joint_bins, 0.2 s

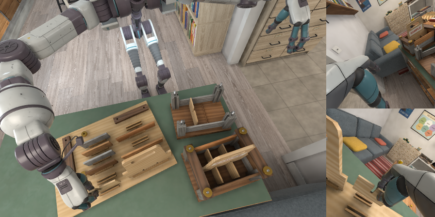R joints 134 53 -101 71 88 -51 14, 957 -449 874, 0 0 -100, 99 11 0, 0, tips 21 49 153, 33 70 154, 8 69 154. L joints 84 72 -13 110 72 -94 24, 679 499 1046, 0 1 -100, -100 -1 0, 119, tips 21 14 152, 30 -130 154, 6 -130 154. Torso joints 276. Camera 1088 -155 1523, -49 11 -86, 34 94 -7

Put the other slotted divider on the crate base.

130 131 128 133 126 127 130 0 128 128 128 128 128 128 128 128 128 127 129 129 129 129 129 128 255 128 128 128 128 128 128 128 128 128 129
